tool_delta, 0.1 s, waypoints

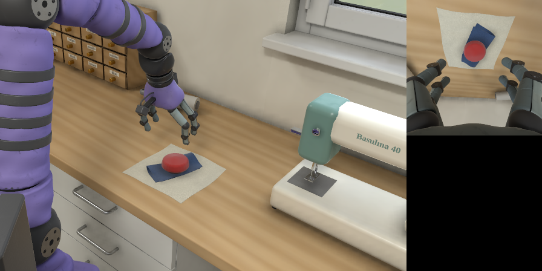R -47 502 919, 15 95 27, -87 0 49, 95, tips 18 -56 146, 18 55 147, -18 55 147, -18 -56 147. Camera 645, 3 49 87, 100 -7 0

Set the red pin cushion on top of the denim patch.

R500503500500500500501t500500500i500501500m500500500r500500500
